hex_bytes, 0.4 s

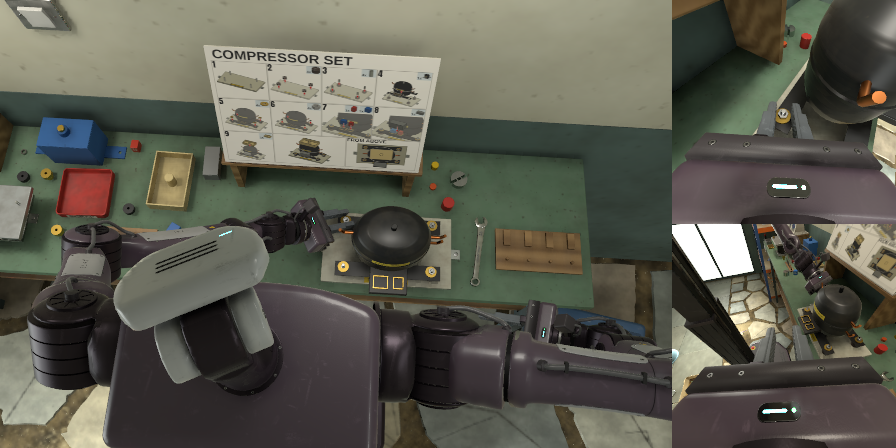R 274 1089 171, -89 40 23, 26 0 97, 24. L 23 1285 446, 78 53 33, 40 0 -92, 21. Base. Camera 1339, 0 95 32, 100 0 0

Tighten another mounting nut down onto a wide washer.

800800800800800800C837F98037F7AAC7FC645CF6800800800
